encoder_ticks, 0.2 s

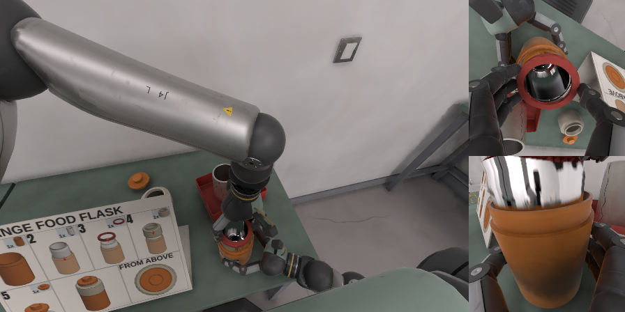R joints -43 31 -7 125 -27 15 99, 327 -77 63, 61 79 -9, 79 -61 0, 94, tips 0 -58 146, 23 53 146, 0 54 146, -23 54 146. L joints 119 -10 -106 110 -66 25 138, 329 -76 173, -4 14 -99, -33 93 14, 82, tips 0 52 145, 23 -43 147, 0 -48 147, -23 -43 147. Torso joints 729. Base. Camera 130 -23 656, 66 -17 -73, -25 -97 0
1559,2396,1972,3470,1741,2218,3173,94,0,-58,146,23,53,146,0,54,146,-23,54,146,3399,1940,837,3304,1296,2336,3621,82,0,52,145,23,-43,147,0,-48,147,-23,-43,147,729,0,0,2048

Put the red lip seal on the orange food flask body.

1559,2396,1973,3471,1741,2218,3174,79,0,-23,144,23,34,146,0,34,147,-23,34,146,3377,1972,850,3340,1300,2283,3634,67,0,37,145,23,-36,147,0,-36,146,-23,-37,147,730,0,0,2048
